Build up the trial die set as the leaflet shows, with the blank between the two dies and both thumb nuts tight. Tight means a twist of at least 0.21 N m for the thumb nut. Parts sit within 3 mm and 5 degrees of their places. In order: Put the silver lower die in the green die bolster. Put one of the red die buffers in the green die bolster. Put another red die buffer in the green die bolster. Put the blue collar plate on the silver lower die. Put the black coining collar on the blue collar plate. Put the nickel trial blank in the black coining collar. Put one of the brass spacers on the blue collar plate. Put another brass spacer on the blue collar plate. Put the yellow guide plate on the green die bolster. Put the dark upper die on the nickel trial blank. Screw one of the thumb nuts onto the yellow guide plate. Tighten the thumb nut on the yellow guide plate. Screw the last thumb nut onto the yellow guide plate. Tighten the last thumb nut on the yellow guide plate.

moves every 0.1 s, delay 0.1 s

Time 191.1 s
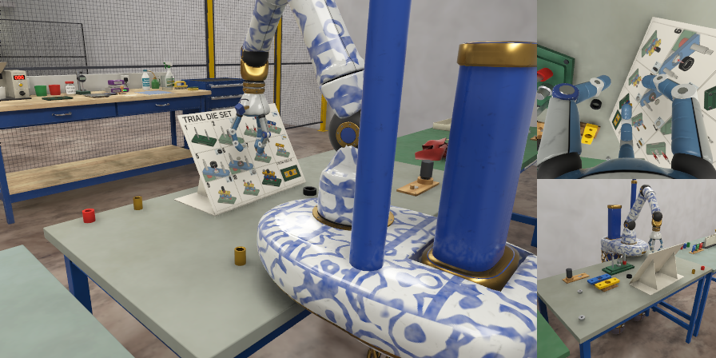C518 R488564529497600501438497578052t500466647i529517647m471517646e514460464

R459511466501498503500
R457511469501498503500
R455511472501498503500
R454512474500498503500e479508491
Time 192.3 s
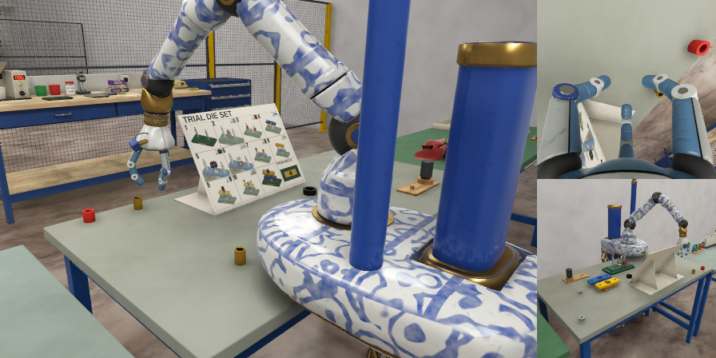C518 R423581499487599505432487573052t500466647i529517647m470517646e485476453

R448513499501499504500
R448513502502499504500
R448513505502498503500
R448514509501498503500
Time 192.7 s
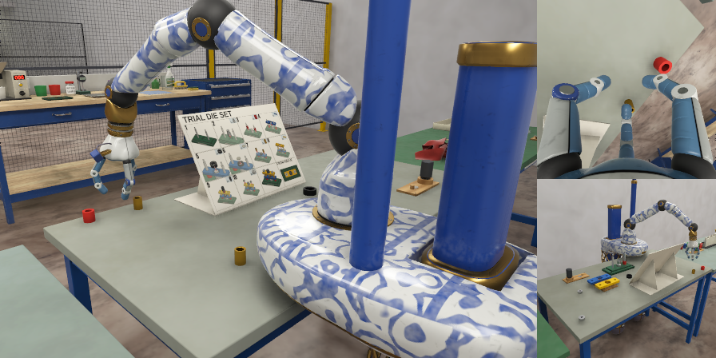C518 R402586499484599507432484571052t500466647i529517647m470517646e476487454

R451515512501499504500
R463515511501499503500
R476513509
R488507507
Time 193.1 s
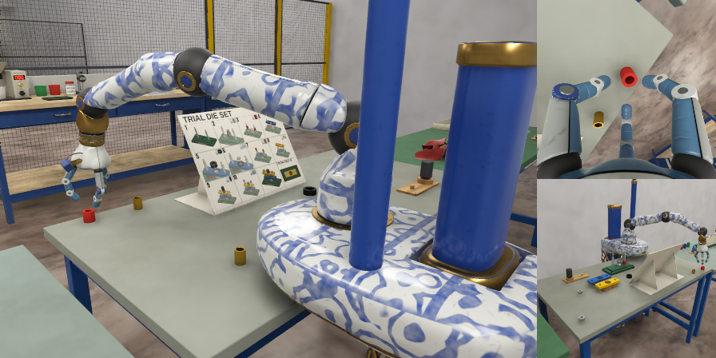C518 R384593502482598507430482570052t500466647i529517647m470517646e466510461

R496502504
hold
hold
hold
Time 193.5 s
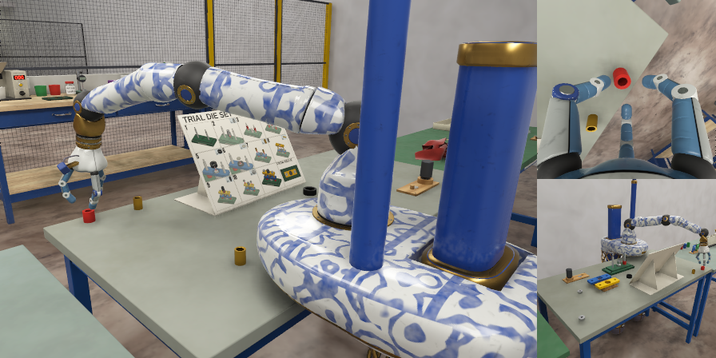C518 R382594503481598507430481569052t500466647i529517647m470517646e465517463

hold
R501510501
R502520501
R501522500
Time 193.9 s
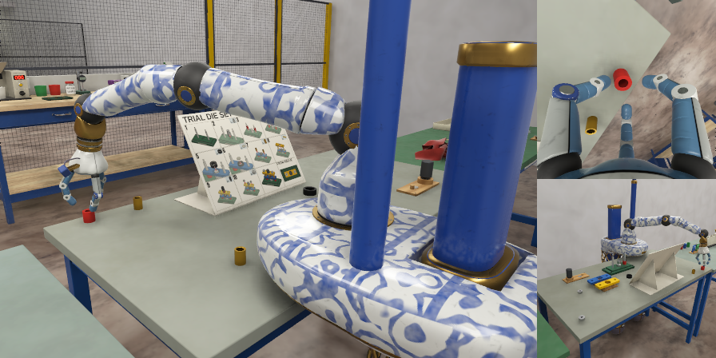C518 R382597503481598507430481569052t500466647i529517647m470517646e465517464

R500518499
R500510500
hold
hold
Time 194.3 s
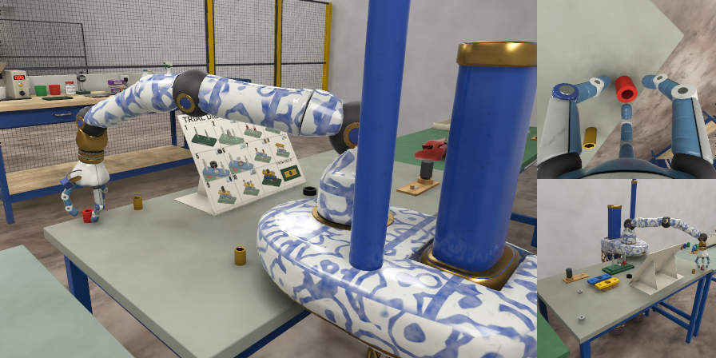C518 R382603503481598507430481569052t500466647i529517647m470517646e464521464

Rt500503500i497498500m502499500
Rt500508500i492495500m507496500
Rt500512500i489494500m510494500
Rt500512500i489494500m510494500
Ri495497500m510494500
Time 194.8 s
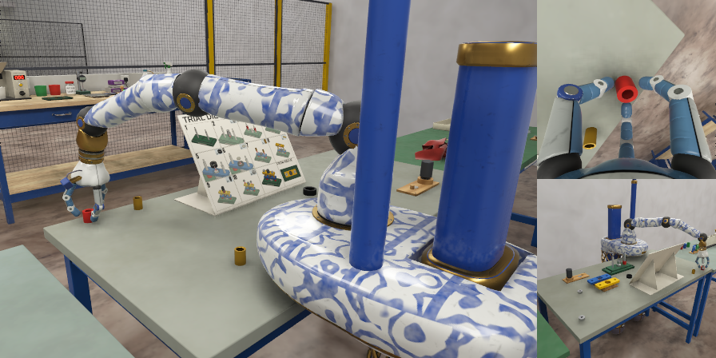C518 R382603503481598507431481569039t500473647i523513647m476514647e464521464

Rt500503500i498498500m504497500
Rt500502499i496497498m503498499
Rt500507497i489494495m508495496
Rt500510496i486493493m511494494
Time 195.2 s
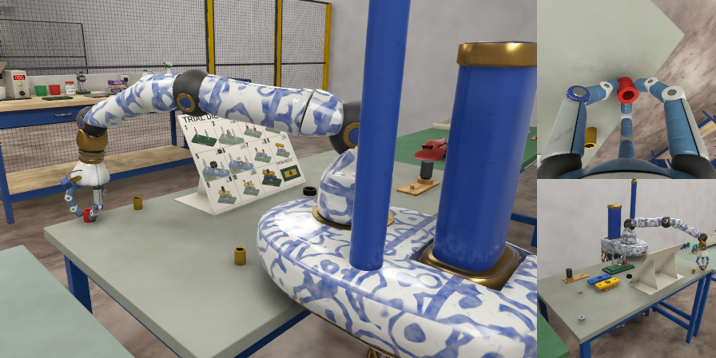C518 R382603503481598507431481569027t500479647i519511647m481511647e464521464

Rt500510496m511494494
hold
R500498500i488493494m512494494
R503487500
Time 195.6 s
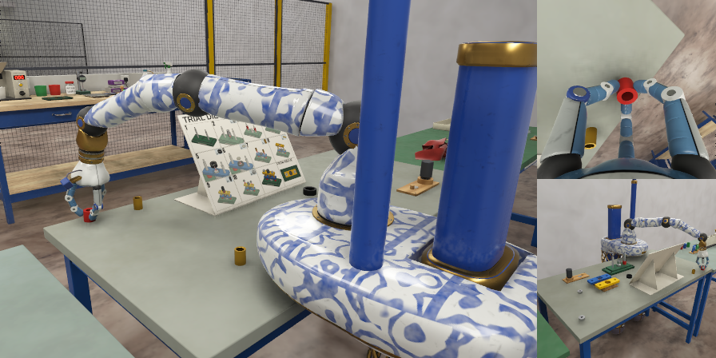C518 R382603503481598507431481569024t500480647i517510646m481510646e464521464

R508476500t500510495m513494494
R523471499i488492494
R539472498e517440483
R548476499t500511495i486491493m514492493
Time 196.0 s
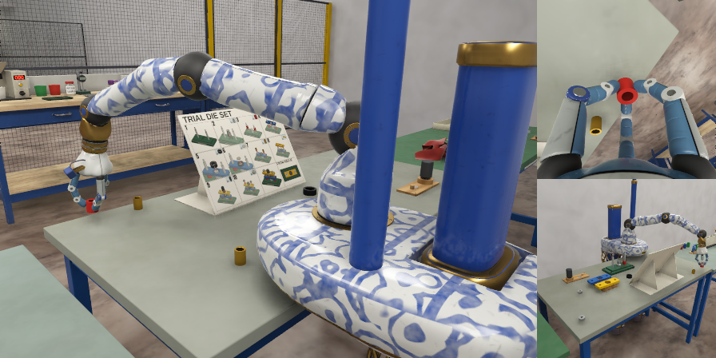C518 R387595503480598508431481569024t500481646i517510646m482510646e467509461

R551481500t500512495i485491492m516491492
R552484502i484491492
R553485503
R554487504
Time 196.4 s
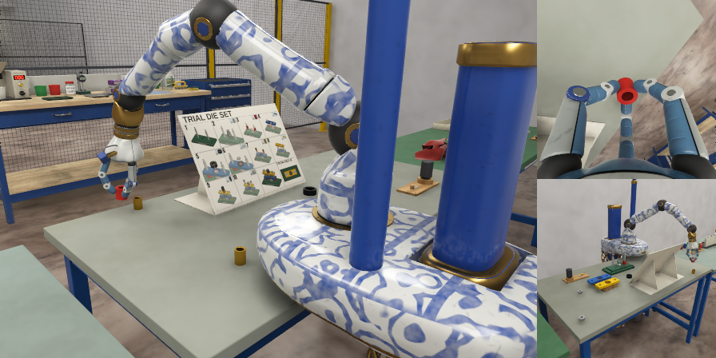C518 R408586503480598508431480569024t500481646i517510646m482510646e478485456

R553488505
R553489505
R553490506
R553490507
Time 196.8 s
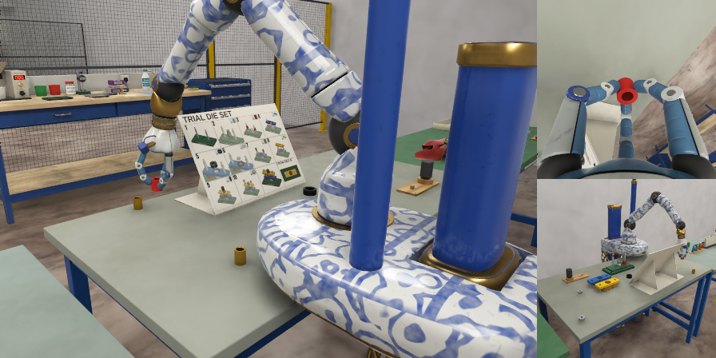C518 R432581505480598508431480570024t500481646i517510646m482510646e492470456

R553490508
R553491508
R553491509
R553492510
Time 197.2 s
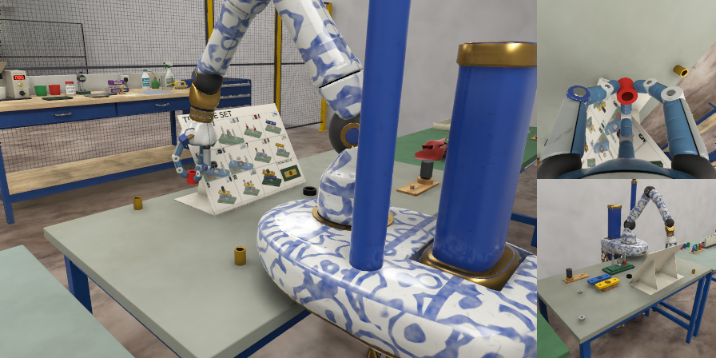C518 R455577508480598508431480570024t500481646i517510646m482510646e507461457

R553492510
R553492511
R554492511
R553492512
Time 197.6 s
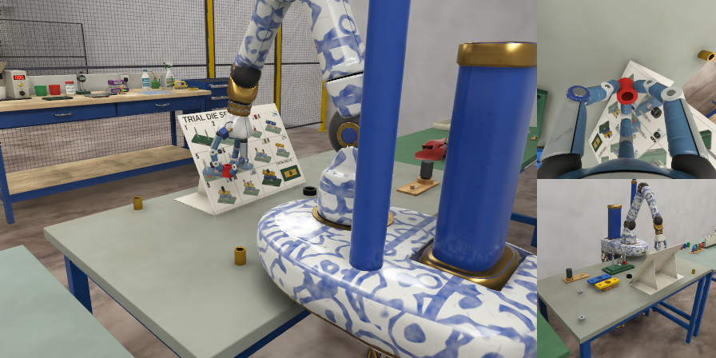C518 R478573512480598508431480570024t500481646i517510646m481510646e521456457

R552492512
R552493512
R553493514
R553493514i485491492m517493491
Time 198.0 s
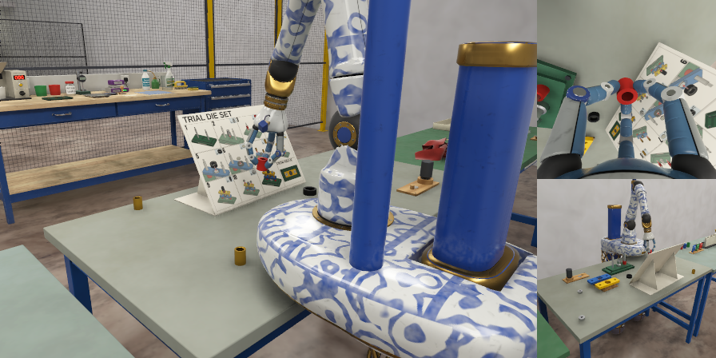C518 R501570517480598508431480570024t500481646i517510646m481510646e531453455

R552493515
R552493516500500499500
R552494516
R552494517
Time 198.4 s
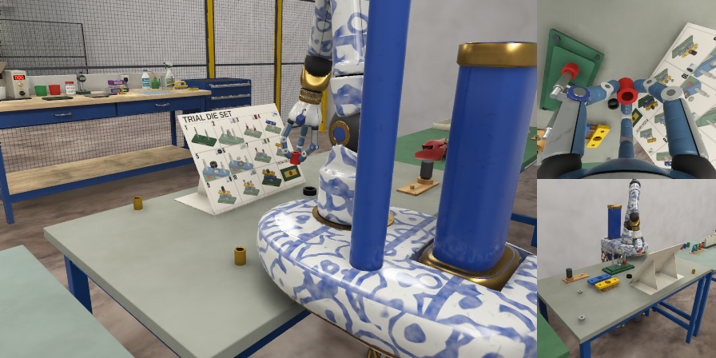C518 R524567523480598508431480570024t500481646i517509646m482511646e537453456

R552495517e499505519
R551495518
R550495518500500499500t500512494i484492492m515491492
R551497519
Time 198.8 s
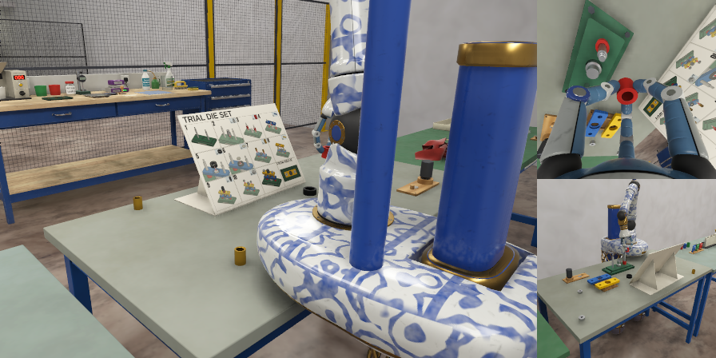C518 R546564530480598508431480569024t500481646i517509646m482511646e538454464

R547499519
R537502515
R525504511
R512503505
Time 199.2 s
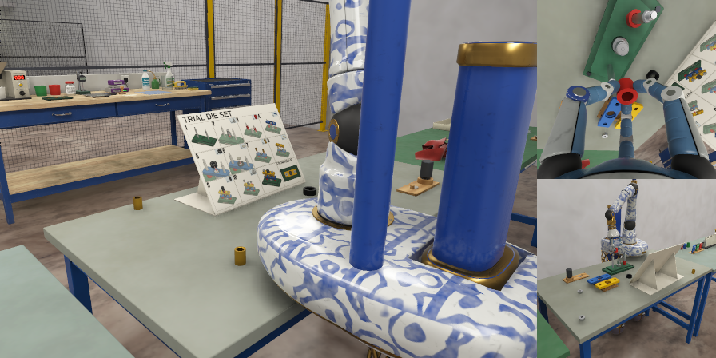C518 R567564538480598508431481569024t500481646i517509646m482510646e541459476

R503501502
hold
R500500500
hold
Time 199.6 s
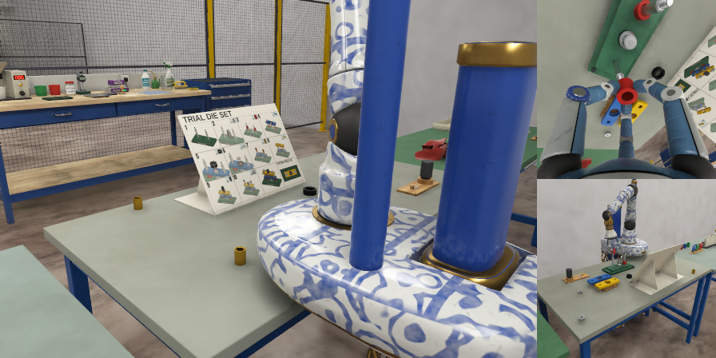C518 R570565539481598508431481569024t500481646i517509646m482510646e542460478

R500503501498500497500
R499507502497500494500
R499513502497500494500
R500517500498500496500
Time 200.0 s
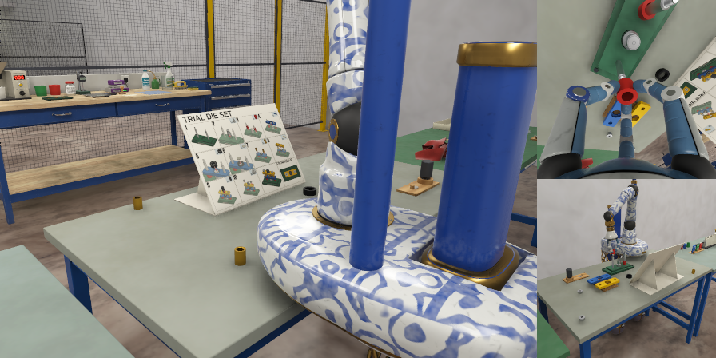C518 R570567540486599505430487570024t500481646i517509646m482510646e540461480

R500516500
R500514500
R500514500
R500517500
